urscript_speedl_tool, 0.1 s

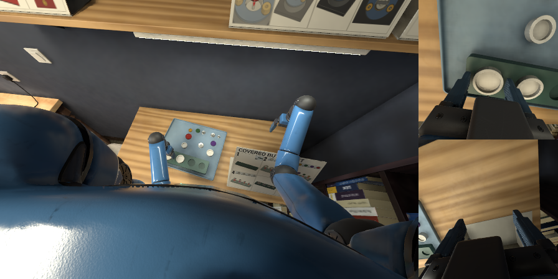R 403 680 396, 0 100 0, 97 0 -25, 94. L -264 846 317, 0 100 0, 95 0 -30, 68. Base. Camera 892, 0 89 45, 100 0 0

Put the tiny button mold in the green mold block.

speedl(in_tool([0.000, 0.000, 0.000, 0.00, 0.00, 0.00]), a=5) # right
rq_move(0) # right
speedl(in_tool([0.005, 0.009, -0.067, 0.00, 0.00, 0.00]), a=5) # left
rq_move(71) # left
set_base([0.000, 0.000, 0.00])
